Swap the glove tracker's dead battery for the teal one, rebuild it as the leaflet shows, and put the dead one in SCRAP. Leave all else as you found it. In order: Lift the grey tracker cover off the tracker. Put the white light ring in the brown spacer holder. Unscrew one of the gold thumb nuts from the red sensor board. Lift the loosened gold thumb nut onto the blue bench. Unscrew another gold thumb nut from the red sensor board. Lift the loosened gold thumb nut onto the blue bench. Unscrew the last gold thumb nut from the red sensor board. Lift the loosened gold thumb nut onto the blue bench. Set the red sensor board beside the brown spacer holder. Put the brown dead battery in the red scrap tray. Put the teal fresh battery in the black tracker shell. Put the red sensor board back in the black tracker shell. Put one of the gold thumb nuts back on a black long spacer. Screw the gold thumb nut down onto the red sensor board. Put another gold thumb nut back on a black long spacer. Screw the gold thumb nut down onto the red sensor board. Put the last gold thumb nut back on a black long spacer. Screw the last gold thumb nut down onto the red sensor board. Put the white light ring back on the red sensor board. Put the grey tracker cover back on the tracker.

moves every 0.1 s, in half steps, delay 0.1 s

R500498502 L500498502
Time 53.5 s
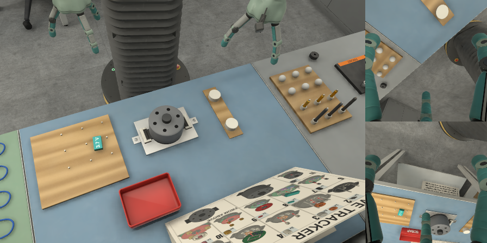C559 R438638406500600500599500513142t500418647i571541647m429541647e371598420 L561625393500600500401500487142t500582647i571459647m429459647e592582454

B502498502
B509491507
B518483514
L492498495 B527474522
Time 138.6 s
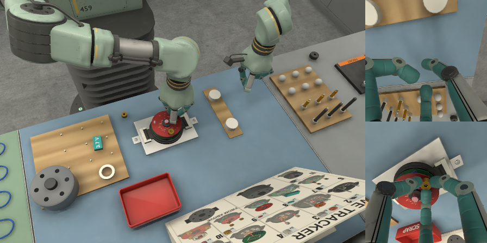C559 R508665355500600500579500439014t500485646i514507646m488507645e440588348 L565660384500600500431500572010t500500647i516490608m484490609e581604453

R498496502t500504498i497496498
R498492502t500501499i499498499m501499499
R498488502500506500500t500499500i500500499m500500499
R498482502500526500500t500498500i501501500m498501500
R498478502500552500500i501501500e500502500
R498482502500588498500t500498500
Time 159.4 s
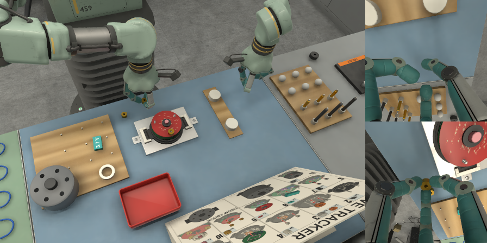C559 R482663365500600500436500423013t500484645i514507646m489506645e419585339 L565660384500600500431500572010t500500647i516490608m484490609e581604453

R475564511500618500500
R487564507500600500500
R496548504500566500500
R498532502
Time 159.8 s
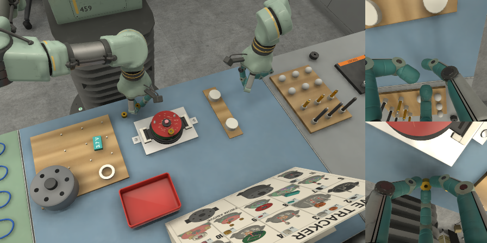C559 R479674366500600500403500475013t500484645i514507646m489506645e419595337 L565660384500600500431500572010t500500647i516490608m484490609e581604453

Rt500506498i493494496m503498499
R498504502t500505498i494495497m501499500
hold
Rm502498499
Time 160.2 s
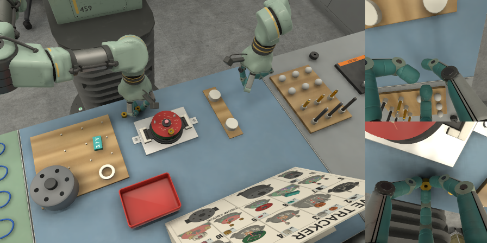C559 R479676367500600500402500480013t500484646i514507646m488506646e419597336 L565660384500600500431500572010t500500647i516490608m484490609e581604453

hold
Rt500504498i495496497m502498499
Rt500502499i498499499m501500499
R498498500500502500500t500499500i501500500m500501500
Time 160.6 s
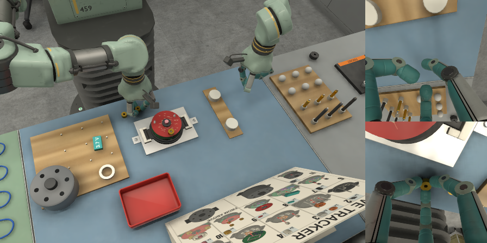C559 R479676367500600500402500480014t500484646i514507646m488506646e419597336 L565660384500600500431500572010t500500647i516490608m484490609e581604453

Rt500498500i502501500m498501500
Rt500497500i503501500m497502500
Rt500497500
Ri502501500
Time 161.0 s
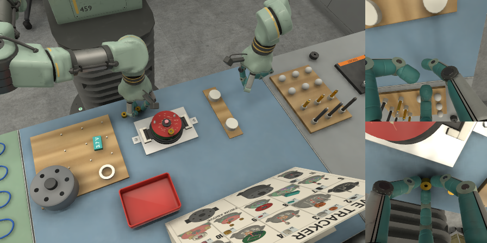C559 R479676366500600500402500480019t500481646i516508646m486508646e419597336 L565660384500600500431500572010t500500647i516490608m484490609e581604453

Rt500498500
R498496502
R498482502
R498462500500498498500t500501500
R507434491500494498500t500500501i501501500m498502500
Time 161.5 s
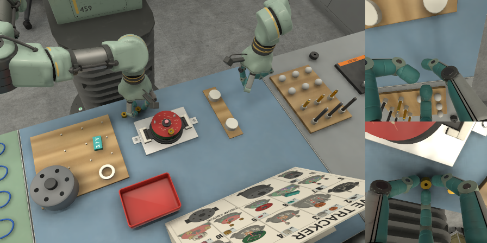C559 R479674366500600500402500480022t500480646i517509646m485508646e419596337 L565660384500600500431500572010t500500647i516490608m484490609e581604453

R518416480500490500500m497502501
R543422458500488500500i501501501
R563442440500486500500
R578470426500486500500
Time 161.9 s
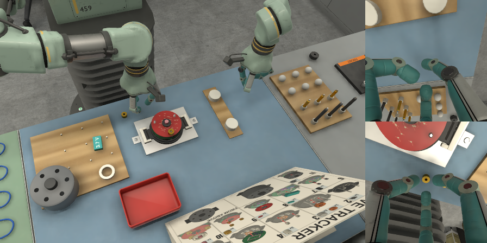C559 R486662360500600500404500474025t500479647i518510647m482510647e420587339 L565660384501600500431500572010t500500647i516490608m484490609e581604453

R583486418500484500500
R581494420500486500500
R574496425498486500500
R559496442498490498500
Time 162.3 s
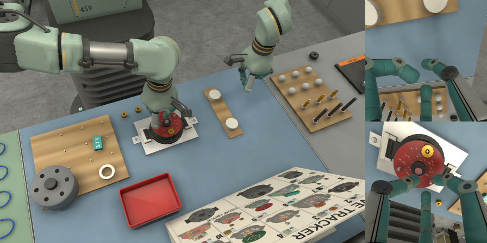C559 R500660346499600501406500465025t500479647i518510647m482510647e431588343 L565660384500600500431500572010t500500647i516490608m484490609e581604453

R540496460498492498500
R520498478
hold
hold
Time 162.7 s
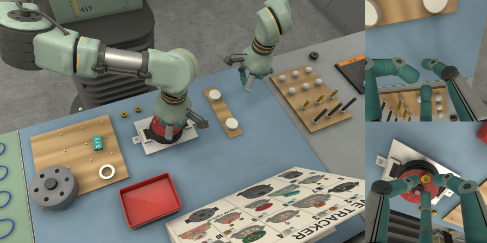C559 R506660341500600500407500462025t500479647i518510647m482510647e436589345 L565660384500600500431500572010t500500647i516490608m484490609e581604453

hold
hold
R498506504
R495516506
R495522506
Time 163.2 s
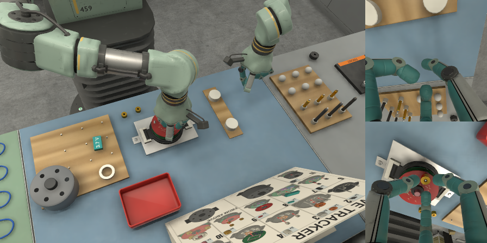C559 R506661341500600500407500462025t500479647i518510647m482510647e436590345 L565660384500600500431500572010t500500647i516490608m484490609e581604453

R496520504
R498514502
R498510500
hold
